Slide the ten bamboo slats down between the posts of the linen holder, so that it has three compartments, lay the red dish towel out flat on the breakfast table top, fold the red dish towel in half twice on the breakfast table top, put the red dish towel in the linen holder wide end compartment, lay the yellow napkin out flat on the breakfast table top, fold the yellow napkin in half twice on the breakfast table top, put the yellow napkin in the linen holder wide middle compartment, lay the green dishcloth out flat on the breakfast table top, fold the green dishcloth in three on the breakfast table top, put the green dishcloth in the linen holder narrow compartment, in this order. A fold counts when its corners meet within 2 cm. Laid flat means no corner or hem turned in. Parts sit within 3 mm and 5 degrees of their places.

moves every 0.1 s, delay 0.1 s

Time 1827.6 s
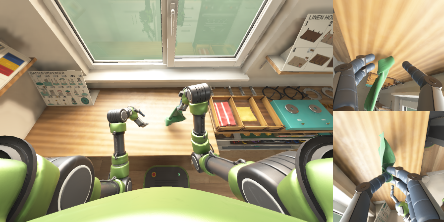C558 R519637345477597504489501401000t500498645i512505646m488504646e546650272 L460671340551586507470510595061t500540646i512462647m488462647e444654240 E500558

R501472499e500472500 L500472499e500472501
R501472499e500472501 L500472499e500472501
R500473499e500472500 L500473499e500472501
R500472499e500472501 L500472499e500472501
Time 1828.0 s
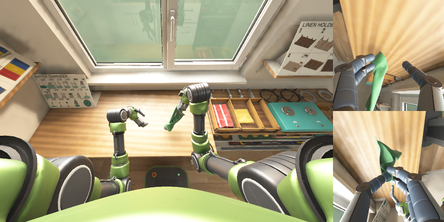C558 R519637345477597504489501401000t500498645i512505646m488504646e546650273 L460671340551586507470510595061t500540646i512462647m488462647e444654240 E500558

R500473499e500472500 L500473499e500472501
R500472499e500472501 L500472499e500472501
R500471499e500472501 L500472499e500472501
R500471499e500472501 L501471499e500472501
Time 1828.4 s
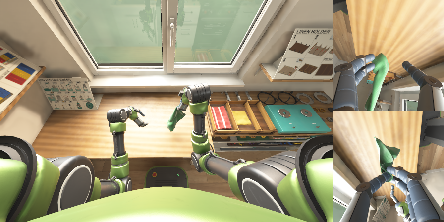C558 R519637345477597504489501401000t500498645i512505646m488504646e546650272 L459671340551586507470510595061t500540646i512462647m488462647e444654240 E500558

R500472498e500472500 L501472499e500472501
R500472498e500472500 L501472499e500472501
R501472498e500472500 L500472499e500472501
R501472499e500472501 L500472498e500472501
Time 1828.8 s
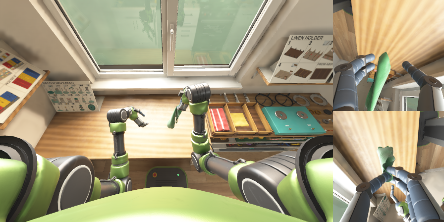C558 R519637345477597504489501401000t500498645i512504646m488504646e546650272 L460671340551586507470510595061t500540646i512462647m488462647e444654240 E500558

R501473499e500472500 L500473498e500472501
R500476499e501473497 L500476499e500472499
R500482499e502477495 L500482499e500475499
R500489499e501485496 L500489499e500484499
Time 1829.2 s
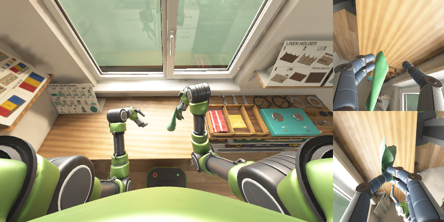C558 R519638345477597504489501401000t500498645i512504646m488504646e546650272 L460671340551586507470510595061t500540646i512462647m488462647e444654240 E500558

hold
hold
hold
hold
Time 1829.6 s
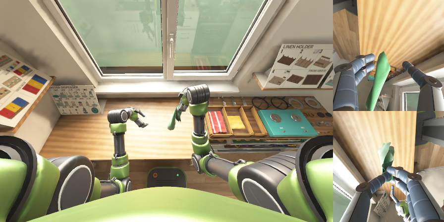C558 R519639345477597504489501401000t500498645i512504646m488504646e546651271 L459673340551586507470510595061t500540646i512462647m488462647e444654239 E500558

hold
hold
hold
hold
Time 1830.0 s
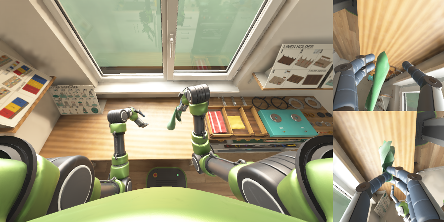C558 R519639345477597504489501401000t500498645i512504646m488504646e546651271 L459672340551586507470510595061t500540646i512462647m488462647e444654239 E500558

hold
L503503498500499498500t500498500i500502500m500502500
L505507496500498494500t500490500i500510500m500510500
L510513495501496489500t500488500i500512500m500512500
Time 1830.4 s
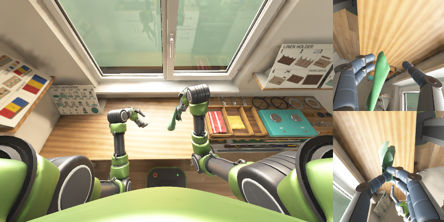C558 R519639345477597504489501401000t500498645i512504646m488504646e546651271 L460673340551586507470510595060t500539646i512462647m488462647e444654239 E500558

L514517494501495485500t500488500i500512500m500512500
L517521493502494483500t500495499i500504499m500504499
L518524492502493482500t500486495i500511497m500511497
L518525492502493481500t500495499i500503500m500503500
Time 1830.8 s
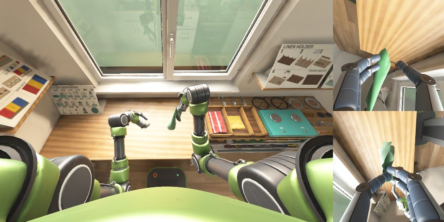C558 R519639345477597504489501401000t500498645i512504646m488504646e546651271 L464677339562578510467514594035t500527646i512474647m488475647e445654234 E500558

L518526492502493481500t500489497i500508498m500508498
L518526492502493481500t500501502i500500501m500500501
L517526491502493482500t500505502i500497501m500497501
L513521492501494484500
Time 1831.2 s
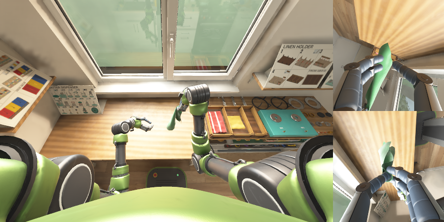C558 R519639345477597504489501401000t500498645i512504646m488504646e546651271 L470685337576563516464519591019t500517643i512481645m488481645e446653226 E500558

L509516492501495488500
L505509495
L503505497501498496500
hold
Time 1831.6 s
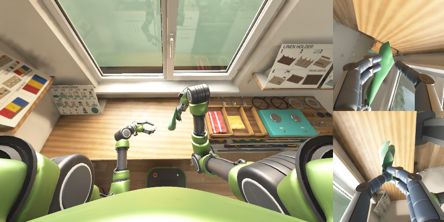C558 R519639345477597504489501401000t500498645i512504646m488504646e546651271 L473690335583552521462523590029t500523645i512477646m488477646e447651222 E500558

hold
L500499499500500500500
hold
hold
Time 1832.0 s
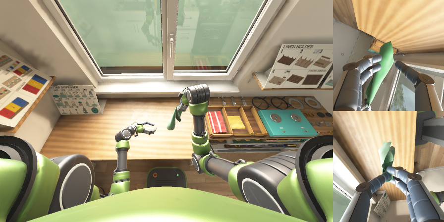C558 R519639345477597504489501401000t500498645i512504646m488504646e546651271 L474691335584550523462524589029t500523645i512477646m488477646e447651221 E500558

hold
hold
hold
hold
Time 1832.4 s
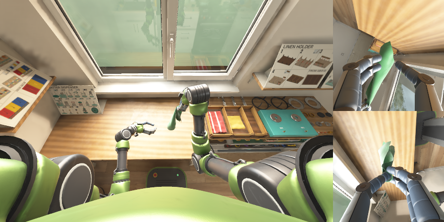C558 R519639345477597504489501401000t500498645i512504646m488504646e546651271 L474691335584550522462524589029t500523645i512477646m488477646e447651222 E500558

hold
hold
hold
hold
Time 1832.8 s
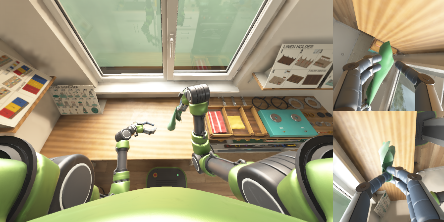C558 R519639345477597504489501401000t500498645i512504646m488504646e546651271 L474691335584550522462524589029t500523645i512477646m488477646e447651222 E500558

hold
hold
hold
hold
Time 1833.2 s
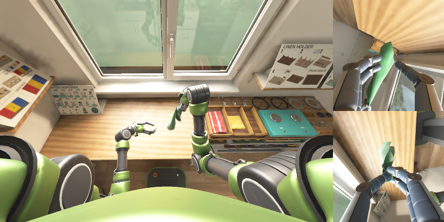C558 R519639345477597504489501401000t500498645i512504646m488504646e546651271 L474691335584550522462524589029t500523645i512477646m488477646e447651222 E500558

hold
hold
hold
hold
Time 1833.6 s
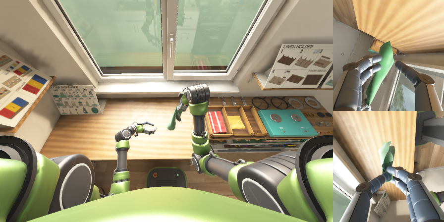C558 R519639345477597504489501401000t500498645i512504646m488504646e546651271 L474691335584550522462524589029t500523645i512477646m488477646e447651222 E500558

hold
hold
R501501499500503501500 L502500500
R501502500500506502500 L505499501500501499500
R501504501500511503500 L509499503501501499500
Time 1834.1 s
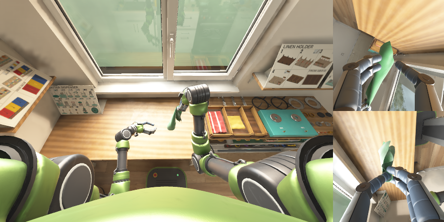C558 R519639345476597504487501401000t500498645i512505646m488504646e546651271 L474691335584550522462524589029t500523645i512477646m488477646e447651222 E500558

R501505503500515503500 L512499504501502498500
R501506504501518504500 L513499504502502498500
R502507505501519504500 L514498503
R502507505501520504500 L513497503502502498500
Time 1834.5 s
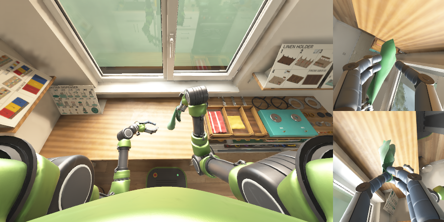C558 R519641346474596508472501404000t500498645i512505647m488504646e546651269 L477691336585548521464524590029t500523645i512477646m488477646e446652223 E500558

R503508505501520504500 L513497504
R503508505501520504500 L513497505501502498500
R503508505501519504500 L513497506501502498500
R502507505501519504500 L514497506502502498500
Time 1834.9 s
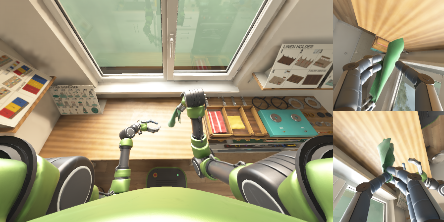C558 R520644348472595515452500412000t500498645i512505647m488503646e547652267 L481690338586546520466523591029t500523645i512477646m488477646e445652224 E500558

R502507505501519504500 L513498505
R501507505501520504500 L513499504502502498500
R501507504501520504500 L512499504
R500507504501520504500 L512499505502502498500
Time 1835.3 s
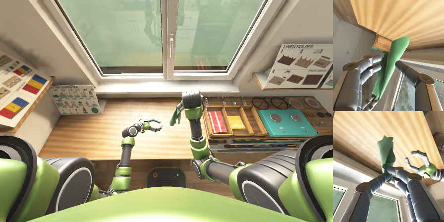C558 R521646350472593522435498424000t500498645i512505647m488503646e547652265 L486690340588544519469522592029t500523645i512477646m488477646e444653226 E500558

R501507504501519504500 L513498505
R501507504501519505500 L513498504501502498500
R502508505501519505500 L513497504501502498500
R502507505501520505500 L513497504501502498500
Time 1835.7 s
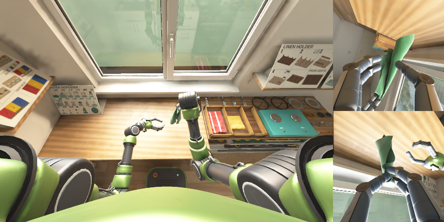C558 R521648352472592529420495440000t500499645i512505647m488502646e546652264 L490690342589542518471521593029t500523645i512477646m488477646e443653229 E500558

R501507505500520504500 L513497505502502498500
R501507505500520504500 L513497505502501498500
R501507504500519504500 L513498505502502498500
R501507504501520504500 L513498504
